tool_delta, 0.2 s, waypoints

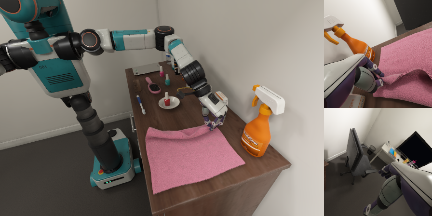R -376 125 187, 0 100 0, 26 0 -96, 93, tips 15 -10 122, 21 103 119, 4 105 123, -13 105 119, -28 102 98. L 151 426 425, 0 100 0, -73 0 69, 0, tips 15 -38 123, 26 -50 120, 2 -51 124, -13 -48 119, -28 -50 106. Camera 459, -6 60 80, 99 11 0

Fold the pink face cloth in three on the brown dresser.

R500500500 L502499499t502486493i495502499m502501498r500494501l499493502
